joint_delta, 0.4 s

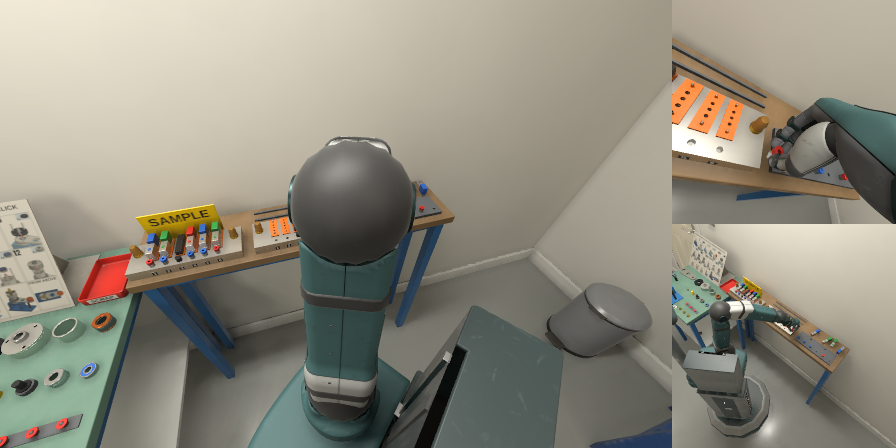R joints 60 0 127 16 -1, 306 -389 81, 0 -2 -100, 51 -86 2, 8, tips 15 33 124, 24 56 126, 6 57 125. Torso joints 544. Base. Head -53 44. Camera -11 108 600, 43 -57 -69, -80 -60 0

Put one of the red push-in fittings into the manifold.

R424481540482508492t500507498i499495499m500498499 B500500500
